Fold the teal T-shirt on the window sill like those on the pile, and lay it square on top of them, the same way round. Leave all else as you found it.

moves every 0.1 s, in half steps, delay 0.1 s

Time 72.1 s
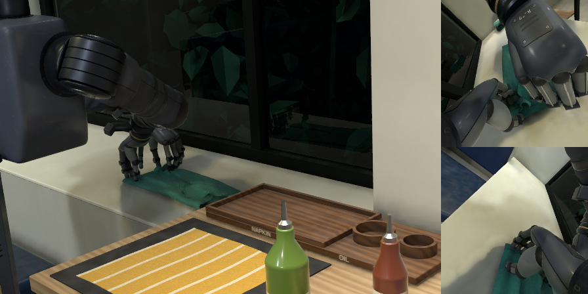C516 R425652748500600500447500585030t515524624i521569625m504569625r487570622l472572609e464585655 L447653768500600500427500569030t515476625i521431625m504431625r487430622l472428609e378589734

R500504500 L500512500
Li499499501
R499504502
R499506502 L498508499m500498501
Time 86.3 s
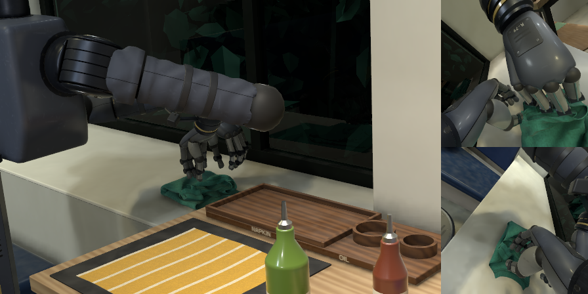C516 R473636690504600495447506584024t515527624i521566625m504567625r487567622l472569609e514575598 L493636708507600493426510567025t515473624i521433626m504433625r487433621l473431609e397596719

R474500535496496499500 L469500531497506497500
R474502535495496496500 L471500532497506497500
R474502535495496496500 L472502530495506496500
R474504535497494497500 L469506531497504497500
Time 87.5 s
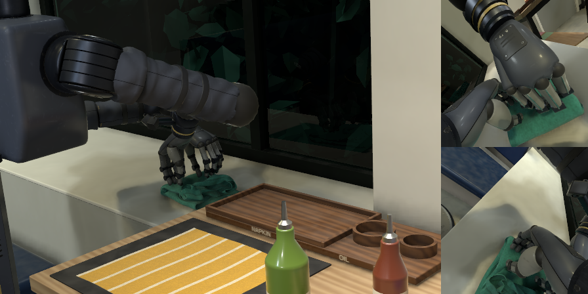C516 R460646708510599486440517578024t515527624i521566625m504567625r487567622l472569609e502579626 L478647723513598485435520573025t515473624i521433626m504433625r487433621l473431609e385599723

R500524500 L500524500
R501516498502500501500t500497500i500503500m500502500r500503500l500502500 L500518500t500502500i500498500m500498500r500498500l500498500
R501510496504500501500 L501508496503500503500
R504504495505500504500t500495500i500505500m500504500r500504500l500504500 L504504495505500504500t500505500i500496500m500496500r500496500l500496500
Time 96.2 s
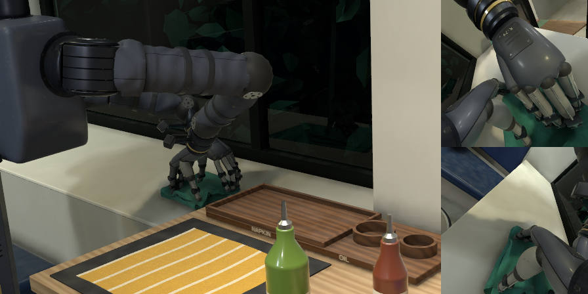C516 R466651700501600498439503579096t515488623i521597626m504607625r487607622l472604602e511563621 L485652716503600497434504575096t515516621i521394624m504393625r487393622l472396602e396580731

R500486500500504500500 L500484500t500498502
R498480499502506501500t500504501i500496501m500496500r500495500l500498501 L500480500t500490503i500508501m500505500r500504500l500503502
R499476497502510501500t500512501i500490499m500488500r500488500l500492504 L500476500t500483503i500516501m500512500r500512500l500509505
R499472497502512501500i500492499m500488500 L502474501t500484502r500512500
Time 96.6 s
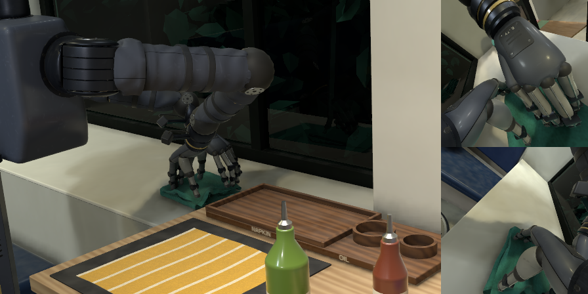C516 R466648700501600499443502582095t515490624i521594627m504605625r487604622l472603603e511560620 L485648716503600497434504575096t515511623i521399625m504396625r487396622l472397603e395578732

R499472497502514501500t500513500i501495498m500488500r500489500e507470494 L502474501i500512500m500512500r500512500l500509504
R499476497502516501500t500512500i501491499m500488500r500489500l500494503e503478499 L501474503i500512500m500512500r500512500l500509503
R497480501502518501500t500514500i500488500m500488500r500489500l500487503e505488491 L501478503i500513500m500512500r500512500l500509502
R496484501501520503500t500513500i500487500m500488500r500489500l500481502 L501484504t500499498i500512500m500512500r500512500l500513501
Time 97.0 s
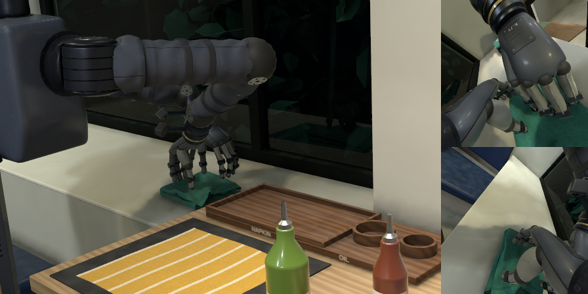C516 R465642700500600500452500588064t515506624i521583625m504588625r487589622l472594607e513555619 L485642716503600497434504575066t515496626i521417625m504412625r487412622l472410609e395576733

R496486501501522503500t500512500i500493500m500488500r500488500 L499488508t500492499i500511500m500512500r500512500l500513500
R495486502501524503500t500510500i500495500m500488500r500488500l500489500 L500486513498502499500t500490500i500505500m500512500r500512500l500512500
R492488504501528503500t500501500i500498500m500499500r500491500l500495500 L497486514t500489500i500504500m500505500r500505500l500505500
R492490505501530503500t501511498i500491499m500498499r500495500 L496488518498502499500t500489500m500504500r500504500l500503500
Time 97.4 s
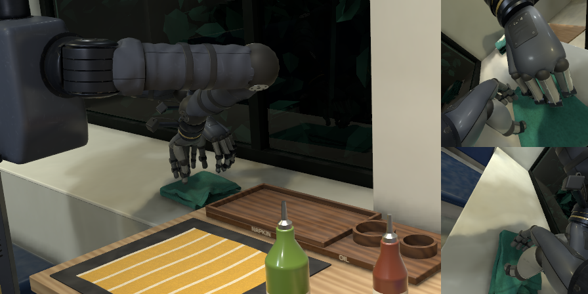C516 R464639700498600501468499595038t515520624i521572625m504574625r487575622l472575609e514558616 L485640718503600497434504575046t515488624i521428625m504427626r487427622l472425609e394575734

R489490507501530504500t500503500i500498500m500497500 L493488519497504497500t500498500i500501500m500501500e496490505
R488490509502530505500 L492490521t501488498i500507499m500506499e494492504
R486492508503532503500i500502500m500501500 L491490524498502499500t500497500i499500500m500501500
R486492508503534503500t500512497i500494499m500499499 L489492524498502499500t500492499i500503499m500502499
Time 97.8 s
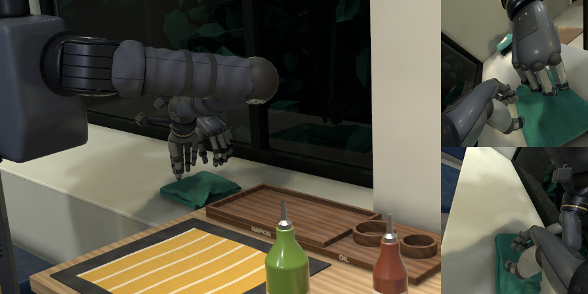C516 R462637702496600503491497600031t515524624i521569625m504571625r487571622l472573609e513564614 L484637723504600495436507576032t515478624i521433625m504431625r487429622l472427609e393573735

R486492508502534505500t499500500i500501500m500499500 L492492523497504497500t499500500i500496500m500498500
R486494508502534505500 L492492523m500499500
R488494509503534503500 L490494522498502499500t500501501
R486494508503534503500t500497501e484522520 L491494520498504499500
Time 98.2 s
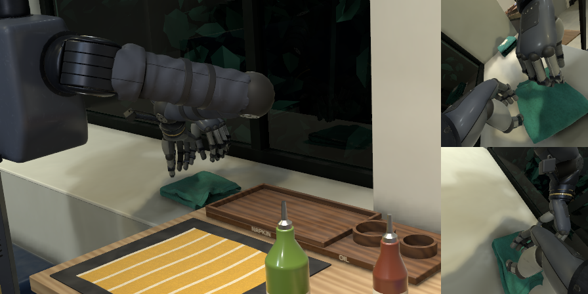C516 R459635703493600506517495598030t515525624i521569625m504571625r487571622l472573609e510572615 L482635727506600493438509578031t515476624i521430625m504430625r487429622l472427609e392573736

R486496508503534503500 L491496518
R488498509504532501500 L491498514498502499500
R489500507502530501500 L491500512
R490500505502528501500 L493500508498502499500
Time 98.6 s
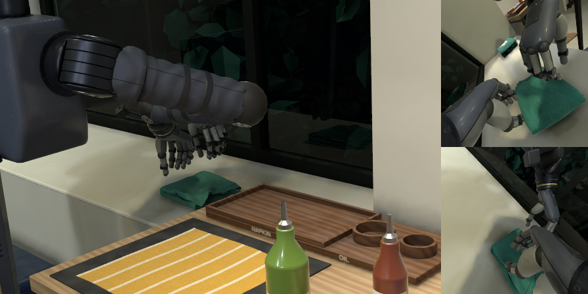C516 R457635705493599510538494592032t515524625i521570625m504570625r487571622l472573609e507577619 L480635731506599492439510579032t515476625i521429625m504430625r487429622l472427609e391573736

R492500505504528501500 L493500506
R492502505504528501500 L493500506499500497500
R492502505502530501500e477516528 L493500506
R493502508503528499500 L493502506
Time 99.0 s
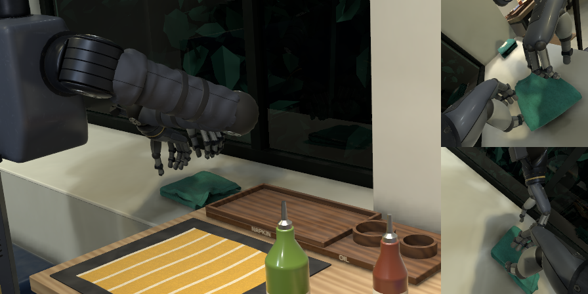C516 R455635706494599514559492580032t515524625i521570625m504570625r487571622l472573609e502583623 L478635732507599491440512579032t515476625i521429625m504430625r487429622l472427609e390574736

R493504508503528499500 L494504504
R493506508503528499500 L494504504498502499500
R493504508503528499500 L494506504
R493506508503528499500 L494506504
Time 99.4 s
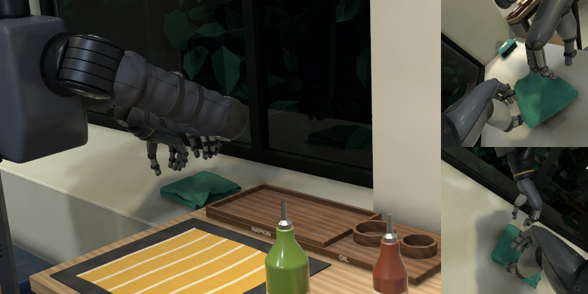C516 R454636708498599517575490565032t515524625i521570625m504570625r487571622l472573609e496587629 L477635734508599490440513579032t515476625i521429625m504430625r487429622l472427609e389574737

R495508509503528499500 L494506504
R495508509503526499500 L494508504
R494508511503526499500e470510523 L494510504498500499500
R496508511503526499500e470510523 L494510504
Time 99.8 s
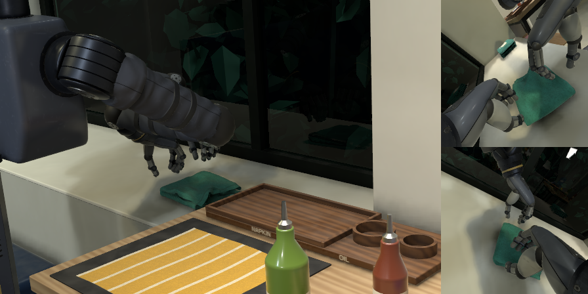C516 R452637710502598518587489549032t515524625i521570625m504570625r487571622l472573609e489591633 L476637734508599490441513579032t515476625i521429625m504430625r487429622l472427609e388575737

R497510509503526499500e469512521 L497510503
R497512509503526499500 L497510503
R497512509503526499500 L497510501
R497512509503524499500 L497510501
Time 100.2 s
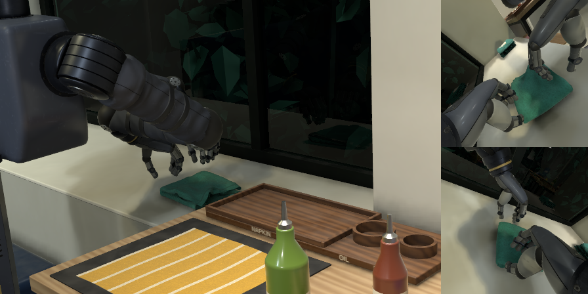C516 R452639713507598520594488530032t515524625i521570625m504570625r487571622l472573609e483593638 L475639735508599489441514579032t515476625i521429625m504430625r487429622l472427609e388576736

R497510508501520498500 L497510501
R498508506501516498500 L498508499
R498506506501510498500 L500506500
R499504504502508501500 L500504500
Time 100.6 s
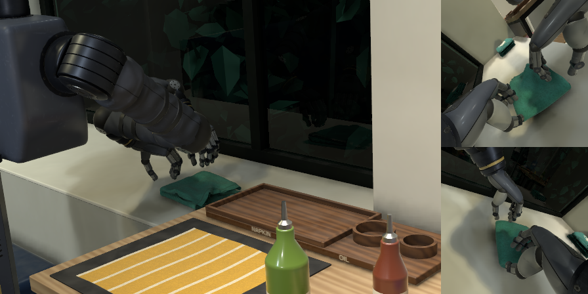C516 R451642714510598519598486516032t515524625i521570625m504570625r487571622l472573609e476596641 L475642735508599489441514579032t515476625i521429625m504430625r487429622l472427609e388577736

R499502502
hold
L500500500
hold
Rt500498500i500502500m500502500r500501500l500502500 Lt500502499i500498500m500498500r500498500l501498500
R500502500 L500502500
R502506501498500499500 L501506498t500502500
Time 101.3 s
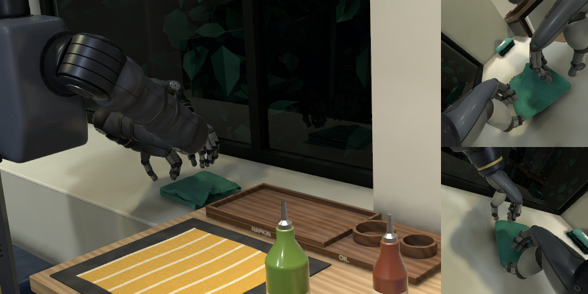C516 R451642715510598520598487514032t515523625i521571625m504571625r487571622l472573609e475596642 L475642736508599489441514579032t515477625i521429625m504429625r487429622l472427609e389578735

R502512501 L501512498
R503514499 L501514498500502500500
R503516499 L501514498
R504516501 L501514496
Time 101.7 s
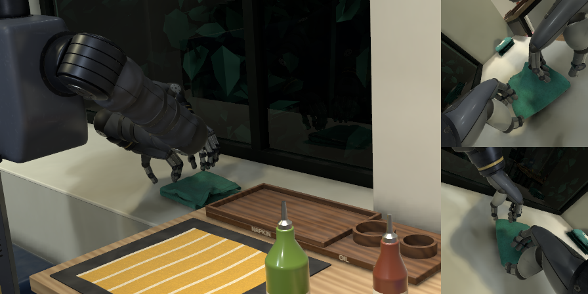C516 R452644715511598519598487514035t514522625i521572625m504572625r487572622l472575609e474597641 L475644735508599489441514580036t515479624i521428625m504428625r487427622l473425609e390579734

R504514501497500501500 L501516498
R504514501 L501516498502500501500e505500498
R504514501e502498501 L501516498e505500498
R502514501 L501514498
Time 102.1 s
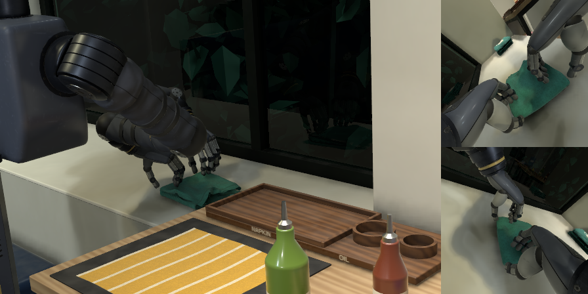C516 R453648715510598517598487514035t514522625i521572625m504572625r487572622l472575609e474598641 L475648735508599489441513580036t515479625i521427625m504428625r487427622l473425609e391580733

R502510501 L501512498
R501508498 L501508498
R500504500
R500502500
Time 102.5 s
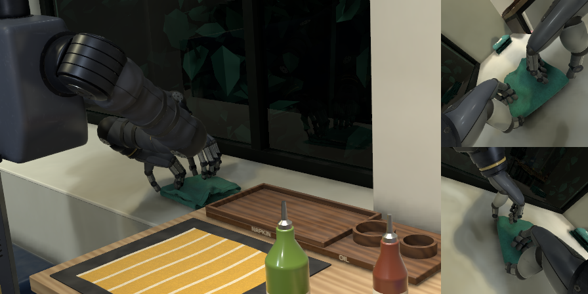C516 R453650715510598518598487514035t514522625i521572625m504572625r487572622l472575609e474598641 L475650734508599489441513580036t515479625i521428625m504428625r487427622l473425609e392581732

L500500500
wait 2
R502502501 L500504500
R502504501 L501506498
L501508498
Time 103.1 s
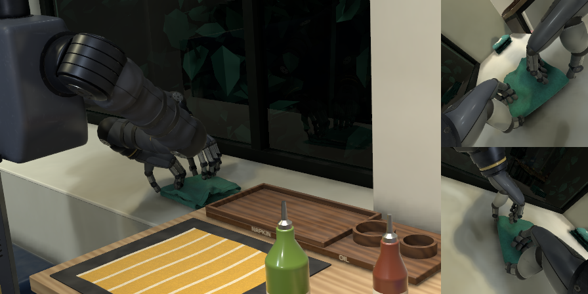C516 R453650715510598518598487514035t514522625i521572625m504572625r487572622l472575609e473598641 L475650734508599490441513580036t515479625i521428625m504428625r487427622l473425609e392581732

R500502500 L501508498i500500501
R500504500 L501508498
Rr500501499 L500508500
L500510500
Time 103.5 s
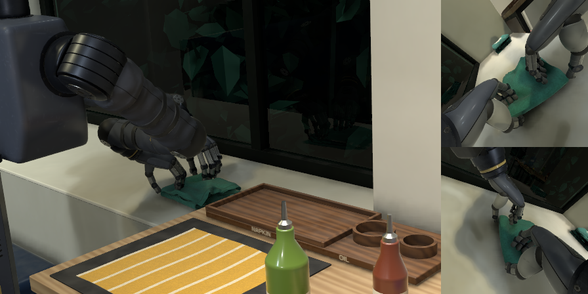C516 R453651715510598518598487514035t514522625i521572625m504572625r487572622l472575609e473598641 L475652734508599489441513580036t515479625i521427625m504428625r487427622l473425609e393582731

R500502500 L500510500
R502504501r501501500 L500510500
Lm500500501
R502504501
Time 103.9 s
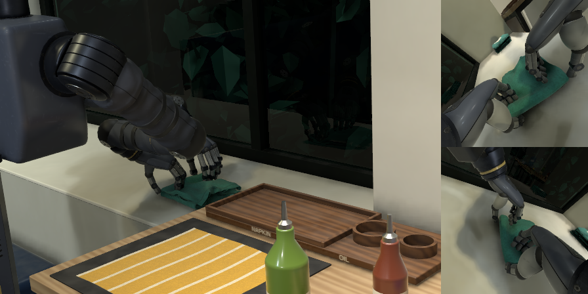C516 R453651715510598518598487514035t514522625i521572625m504572625r487573621l472575609e473598641 L475653734508599489441513580036t515479625i521428626m504428625r487427622l473425609e393582731

Rt501501499i500501500r500498501l500498500 Lt500499500i500502500r500502500l500502500
R501504503t501506499i500498500m500499500r499495501l500495500 L501508498m500502500
R503504503t501512498i500495500m500498500 Lm500501500r500504500l500504500
R504504501t502521495i499490498m500495499r500496500 L501508496t500493499i500505499m500502500r500506500l500506500
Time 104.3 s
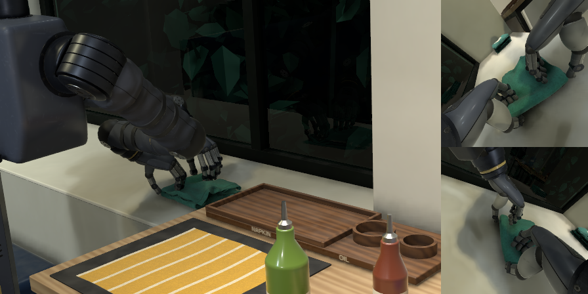C516 R453652715510598518598487514034t515523624i521572625m504572625r488571622l472573609e473599641 L476653734508599489441513580035t515479625i521428626m504428625r487428622l473426609e394582731

Rt503530489i499484496m500492498r500497500l500498500 Lt501483496i500509498m500504499
R502504501m500492498r500496500l500497500 L501508498t502472491i499515496m500507498r500504500l500504500
R504504501t501511496m500494499r500495500l500496500 L501508498t503470488i499518494m500509497r500503500l500503500
Rt500503500i500493499r500495500l501496500 L501508498t502480491i499515495r500503500l500503500
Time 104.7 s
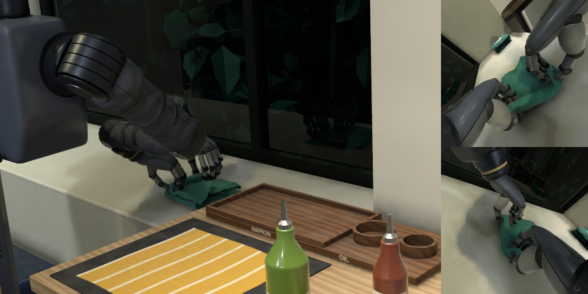C516 R454652715511598518598487514003t517546618i520563624m504566624r487567622l472569609e473599641 L476653733508599489441514580015t516464621i521435624m504433624r487434622l473432609e394582730

R504504501499500502500t500501501i500494499m500497500l501496500 Lt502488495i500513496m500506499r500503500l500503500
Rt500500501i500495499m500497500r500496500l500496500 L501510498t502489497i500512497r500503500l500503500
R502506501t500500501r500496500 Lt502488496i500513497l500503500
R502506501t500499501i500497500l500498500 L499510497i499513496m501506499r500503500l500503500
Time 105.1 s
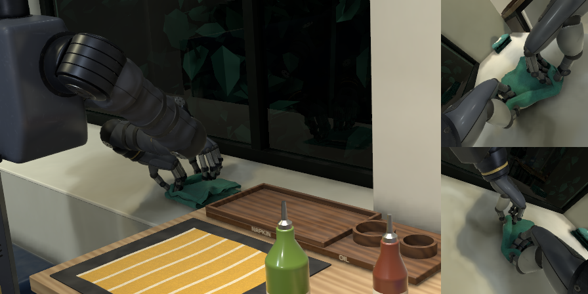C516 R454652716510598517598487514003t516544620i521561624m504563624r487563622l473564609e473598640 L476653733508599489441514580005t516457619i521438624m504437623r487438622l473436609e394583730

R504506501t500502500 L501510498t501488495i499513496r500503500l500503500
Rt500505498i500495499m500497500r500497500l500498500 L501512496
R504506501t501508497i500494498m500496499 Lt502485494i499514496m500507499r500502500
Rt501510496i500493498r500497500l500498500 L499510496t502482492i499516495m500508498l500501500
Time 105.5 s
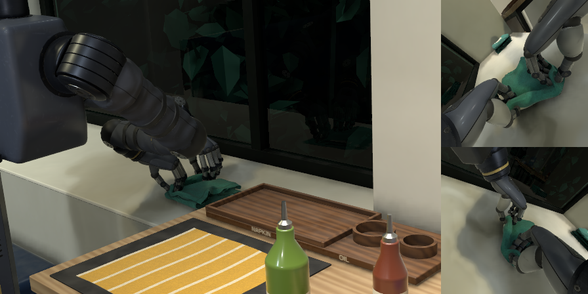C516 R455652716510598517598487514003t516543621i521560624m504561624r487560622l472562609e474598640 L477653733508599489441514580004t516457620i521439625m504438624r487441622l473439609e394583730

R504506501t501513495i500491497m500495499 L501510496t503480491i499517494l500501500
Rt502519491i499488496m501494498 L501512496t503478490i500518493m500509497r500502500l500502500
R504506501t502521490i499486495m501493498l500499500 L501512496l500502500
Rt503523488i499484494m501493497r500498500 L501512496t503478489i500519493r500502500
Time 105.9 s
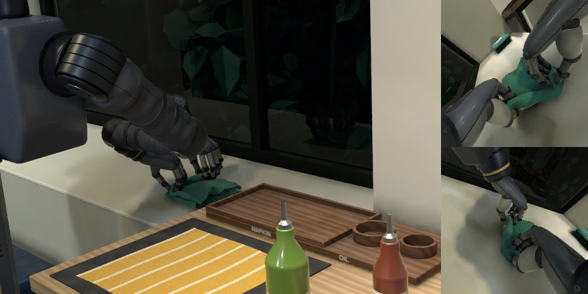C516 R455652716510598517598487514001t516543621i521560624m504560624r487558622l472560609e474598640 L477653732508599489441514580003t516457621i520439625m504439625r487442622l473441609e394583730

R504504501t503524488m500493497l500499500 Lt503477489l500501500
Rt503524487i500483493m500492497r500498500l500499500 L499512496m501510496r500501500l500501500
R504506501l500499500 L500510494i498519492r500501500
R504506501t503525487i499482493r500498500l500498500 Lt502476488i497520492r500502500l500501500
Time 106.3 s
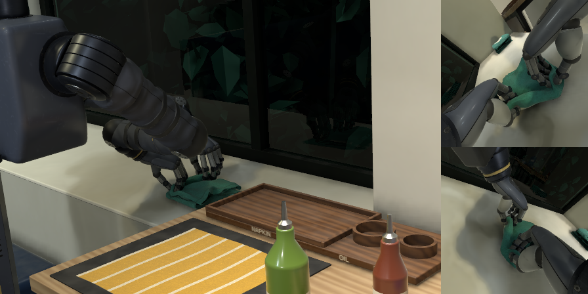C516 R456652716510598517598487514001t516544621i521560625m504559624r487557622l472559609e474598640 L477653732508599489441514580003t517457621i523439625m504439625r487444622l472442609e394583730

R504506501 L499512496l500501500
Rm500492497
Ri500481493 L501510498m500511496
Rm500491497r500499500 Li500521492
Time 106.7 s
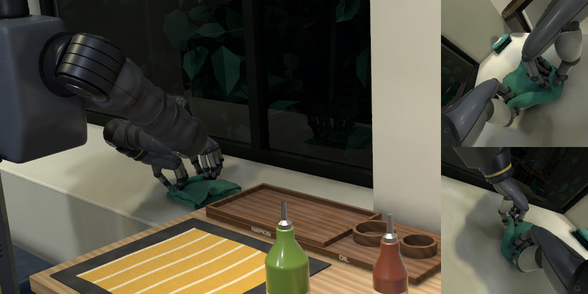C516 R456652716510598517598487514000t516544622i520560625m504559624r487555622l472557609e474598640 L478653731508599489441514580002t516457621i520439626m504439625r487446622l472444609e394583730

L500512500
Rt503526486r500498500l500499500 Ll500501500
Ri498481492m501491496 Lt503475488r500501500
hold
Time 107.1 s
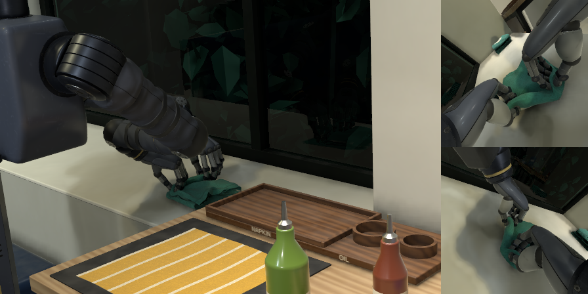C516 R456652716510598517598487514000t517544622i522560625m503558625r487555622l472556609e474598640 L478653731508599489441514580002t517457621i521439626m504440625r487446622l472444609e395583730

Lt503475487i498521491
Li498522491m501511495l500501500
hold
hold
hold
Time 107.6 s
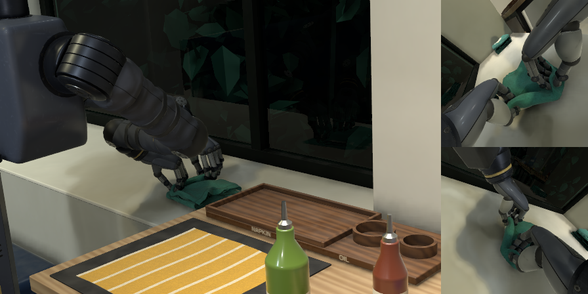C516 R456652716510598517598487514000t517544622i521560625m504558625r487554622l472556609e474598640 L478653731508599489442514580002t515457621i517439626m504440625r487447622l472446609e395583730

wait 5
R502504501 L500508500
R503498499 L501504498
R503492499501498503500 L501498498
R503488497 L503492499
R506482496502498501500 L503484497
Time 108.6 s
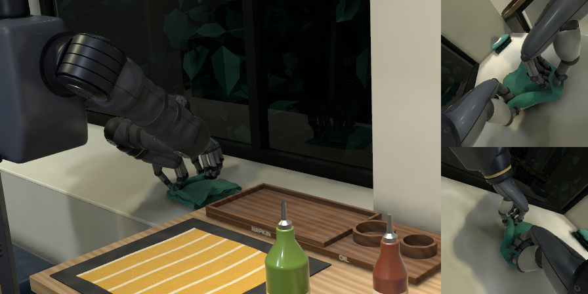C516 R457651716509598518598488515000t517544622i521560625m504558625r487554622l472556609e475598640 L478652731508599489441513580002t515457621i517439626m504440625r487447622l472446609e394582730

R506476496502498501500 L506478496498498499500
R507470494503496503500 L507474494
R507468492 L507470494
R510466491504498501500 L508466495498498499500
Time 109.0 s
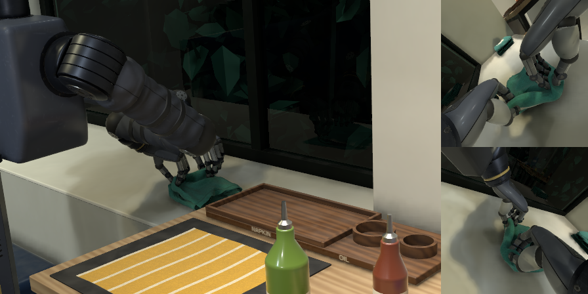C516 R458645715508598520598489517000t517544622i521560625m504558625r487554622l472556609e479597638 L479647730508599489441514579002t515457621i517439626m504440625r487447622l472446609e393581732

R510464491504496501500e526484493 L511464493496498499500
R512464490503496503500 L510466491
R512464490501496503500 L512466490497498497500
R513464488502496501500 L512464490
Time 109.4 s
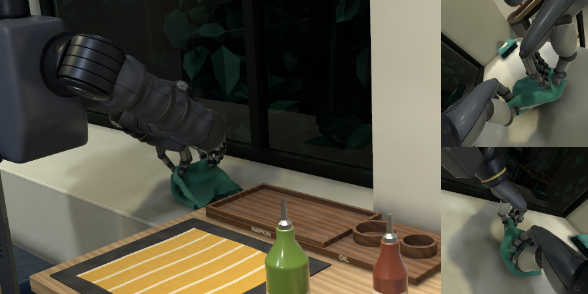C516 R460637713505597522598490519000t517544622i521560625m504558625r487554622l472556609e484594636 L481640728509599487440516579002t515457621i517439626m504440625r487447622l472446609e392578733

R514462486504496501500 L512464490496498499500e502480507
R516462485504496501500 L513464488496498499500
R517462483503496503500 L516464487
R517464483503496503500 L516464485499498497500
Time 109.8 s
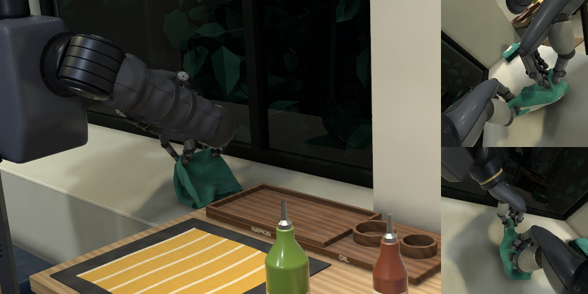C516 R464629710504597525597491522000t517544622i521560625m504558625r487554622l472556609e490591633 L484632726511598485439518577002t515457621i517439626m504440625r487447622l472446609e393575735

R520464482 L518462485497496497500
R520464482502498501500e526480482 L518464485
R520466482504496501500e527480480 L519466483496498499500
R520468480504496501500e526484475 L520468482497498497500
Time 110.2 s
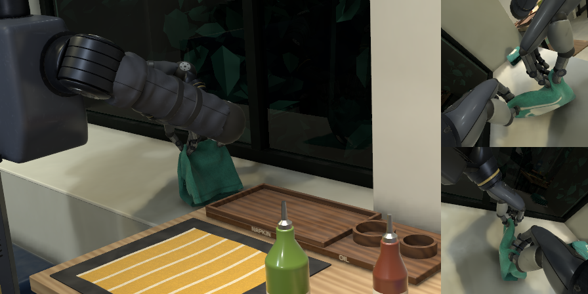C516 R468621706502596527597491524000t517544622i521560625m504558625r487554622l472556609e495588629 L488624722513598484438521576002t515456621i517439626m504440625r487447622l472446609e394572735

R520468480 L520468482497496497500
R520470482502498501500 L520470482
R520472482502496501500 L520474482499498497500
R520474480502496501500 L520476482497498497500
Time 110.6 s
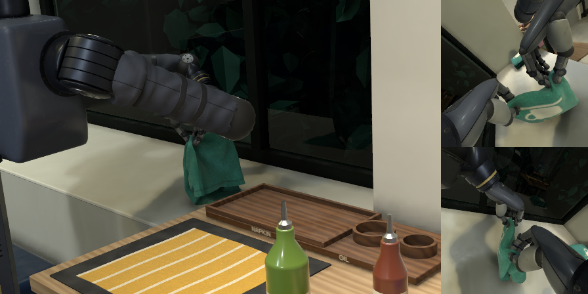C516 R472615702501596529596492526000t517544622i521560625m504558625r487554622l472556609e500585624 L493618718515597482437523574002t515456621i517439626m504440625r487447622l472446609e396570735

R521476478502498501500 L520476482
R521476478502498501500 L520476482498498499500
R520476480 L520476482499496497500
R520478480502498501500e520482473 L520478480497496497500
